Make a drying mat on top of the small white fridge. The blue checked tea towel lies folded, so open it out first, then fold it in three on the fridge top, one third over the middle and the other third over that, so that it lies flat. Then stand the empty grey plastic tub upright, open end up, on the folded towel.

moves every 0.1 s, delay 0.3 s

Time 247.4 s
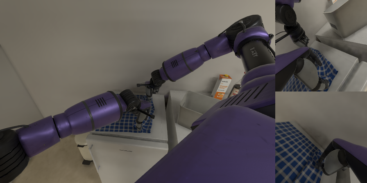C535 R524673470500600500494500600000t527569716i529594718m511579610r483575598l462573589e618524390 L509672401499600498457498410051t526472718i526364720m511424631r483429616l463432604e406584289 E462534

L501503498
L501503498
L500504498
L501504498
L501504498
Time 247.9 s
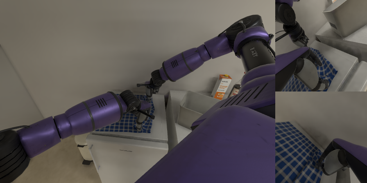C535 R524673469500600500494500600000t527569716i529594718m511579610r483575598l462573589e618524390 L509674400499600498457498410051t526472718i526364720m511424631r483429616l463432604e406584289 E462534

L501503499
L500504499
R500499498 L500499498
hold
hold
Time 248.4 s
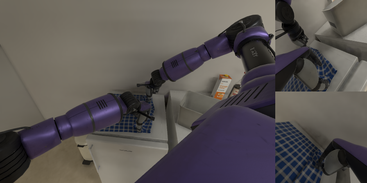C535 R524673470500600500494500600000t527569716i529594718m511579610r483575598l462573589e618524390 L509676401499600499457499410051t526472718i526365720m511424631r483429616l463432604e406585289 E462534

hold
hold
hold
hold
L500500499i500500499
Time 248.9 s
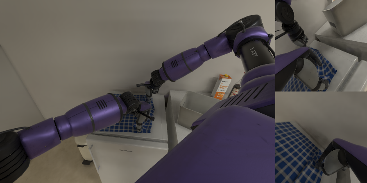C535 R524673469500600500494500600000t527569716i529594718m511579610r483575598l462573589e617524390 L509675400499600498457498410051t526472718i526364720m511424631r483429616l463432604e406585289 E462534

L500501499
hold
L501501498t501498499i500501500
Lt501491499i501507500m500500496r500500497l500499498
L500501497t501485498i501514499m500501494r500500495l501499495
L500501497499500500500t501485498i501515498m500501494r500500495
L500501498t500491499i500510499m500500494r499500495l501499496
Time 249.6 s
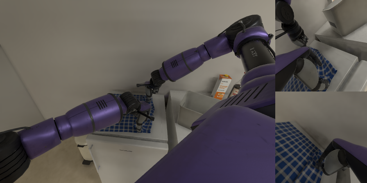C535 R524673469500600500494500600000t527569716i529594718m511579610r483575598l462573589e617524390 L509676401499600499457498410049t526470717i526365719m511424630r483429616l463432604e406585289 E462534

Lt500498500i500503500m500500494r499500495l501499496
Li500501501m500500494r500499495l501499496
L500501498t500501501m500500495r500499495l500499496
Lt499502501i499499501m500499496r500499496l500499497
Lm500498499r499498498l500499499
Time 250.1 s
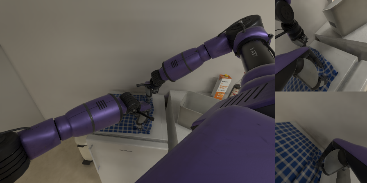C535 R524673469500600500494500600000t527569716i529594718m511579610r483575598l462573589e617524390 L509676400500600498457498410026t527455716i527379718m511425619r482429607l463430596e406585288 E462534

Lm500499502r499498501l501500501
Lt500504501i500496501m500500506r500501503l501501503
L499502498t500509501i500491501m500501509r501504506l500500505
Lt500510501i500490501m499499508r501504507l501502508
L500501498t500507500i500490500m499498506r500502505l501502507
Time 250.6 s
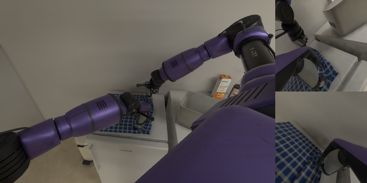C535 R524673469500600500494500600000t527569716i529594718m511579610r483575598l462573589e617524390 L509676400500600498457498410029t526457717i526379719m511423616r482428604l463429594e406585289 E462534

Li500492500m500500504r500500503l500502505
Li499494500m500500503r499499502
Lm500501502r499499502l500500501
Lt500499500i499498501m500500502r500499502
L500501498i500500501r500498502
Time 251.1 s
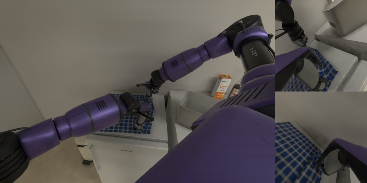C535 R524673469500600500494500600000t527569716i529594718m511579610r483575598l462573589e617524390 L509676400500600499457499410045t526467718i527369719m511423627r483432612l463431603e406585288 E462534

Lt500497500i500503500
L499502498t500493500m500500499r500499500l501500499
L499502497t500498500i500502500m500501500r500500501l501500500
Lt500496500i500504500r499500500
Lt500490499i501512499m500500496r500500496l500500497
L499501498t499500500i500505500m500499500r500500501l500501500
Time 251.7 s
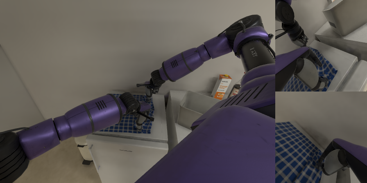C535 R524673469500600500494500600000t527569716i529594718m511579610r483575598l462573589e617524390 L509676400500600499457499410040t526462718i526369719m511424629r483430615l463431604e405585288 E462534

Lt501492499i501507499m500499499r500500499l500500499
L499501497t501486498i501513498m500500495r500499495l501499496
Lt501484497r500500495l502499495
L500501497t501491499m500500494r500500495l502499496
L500501497t500499500i500503500m500500495r500499495l501499496
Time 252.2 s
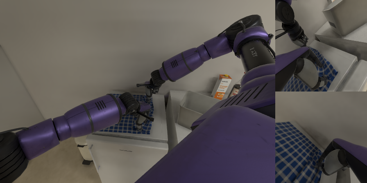C535 R524673469500600500494500600000t527569716i529594718m511579610r483575598l462573589e617524390 L509676399500600498457498410023t527451716i527379718m511424626r483430612l463431601e405585288 E462534

Lt500503501i500500501m500500495r500499495l500499496
Lt499504502m500500495r500499495l500499496
L500502498i499499500m500499496r499499496l500499497
L500502498t500502501m500499498r499499498
Lt500504500i500498500m500500504r500500503l501501503
